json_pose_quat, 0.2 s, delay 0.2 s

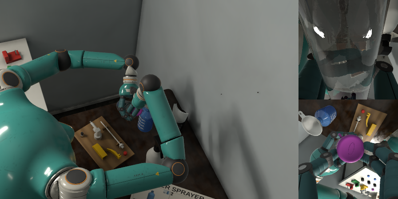R 451 -44 1029, 3 25 -97, -93 -36 -12, 39, tips 0 -25 144, 12 34 147, -12 28 146. L 442 -24 930, -49 -67 -55, 85 -51 -13, 0, tips 0 6 141, 12 -2 142, -12 0 141. Base. Camera -138 -643 2300, 42 39 -82, 78 -62 11
{"right": {"position": [0.451, -0.044, 1.029], "rotation": [0.114, -0.821, 0.556, 0.061], "gripper": 0.039, "thumb": [0.000, -0.025, 0.144], "index": [0.012, 0.034, 0.147], "middle": [-0.012, 0.028, 0.146]}, "left": {"position": [0.442, -0.024, 0.930], "rotation": [0.181, 0.751, 0.460, -0.438], "gripper": 0.000, "thumb": [0.000, 0.006, 0.141], "index": [0.012, -0.002, 0.142], "middle": [-0.012, 0.000, 0.141]}, "base": [0.000, 0.000, 0.000]}

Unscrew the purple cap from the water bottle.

{"right": {"position": [0.447, -0.044, 1.025], "rotation": [0.102, -0.824, 0.553, 0.065], "gripper": 0.025, "thumb": [0.000, 0.001, 0.134], "index": [0.012, 0.009, 0.140], "middle": [-0.012, 0.010, 0.141]}, "left": {"position": [0.444, -0.023, 0.933], "rotation": [0.180, 0.752, 0.460, -0.436], "thumb": [0.000, -0.012, 0.131], "index": [0.012, 0.009, 0.136], "middle": [-0.012, 0.012, 0.135]}}
